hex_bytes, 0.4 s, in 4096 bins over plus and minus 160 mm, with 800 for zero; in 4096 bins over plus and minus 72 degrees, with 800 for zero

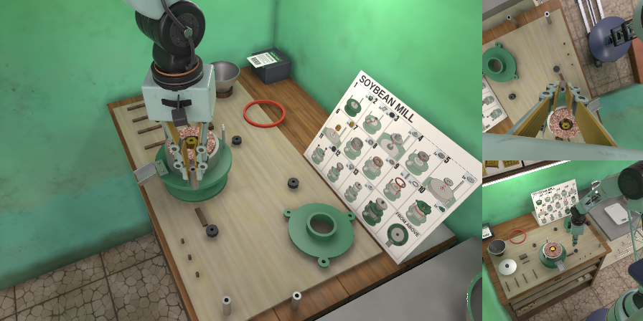R -107 614 573, 1 100 -1, -100 2 6, 17. Base. Camera 835, 0 72 70, 100 0 0

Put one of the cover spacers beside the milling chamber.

5479766687FA800826F62800800800
